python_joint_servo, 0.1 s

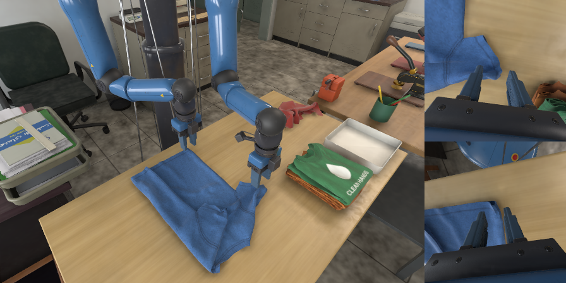R joints -59 0 104 0 -105 21, 265 88 46, 0 0 -100, -60 80 0, 32. L joints 15 4 100 -1 -103 22, 450 316 47, 2 2 -100, -61 80 0, 44. Torso joints 724. Base. Camera 936 119 650, -74 6 -66, 8 100 0
right.servo_j([-1.021, 0.007, 1.817, 0.000, -1.827, 0.372])
right.gripper.move(0.032)
left.servo_j([0.260, 0.066, 1.750, -0.010, -1.790, 0.388])
left.gripper.move(0.044)
torso.move(0.724)
base.move(0.000, 0.000, 0.000)

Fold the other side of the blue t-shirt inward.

right.servo_j([-1.028, 0.002, 1.753, 0.000, -1.757, 0.378])
left.servo_j([0.275, 0.075, 1.670, -0.002, -1.737, 0.370])
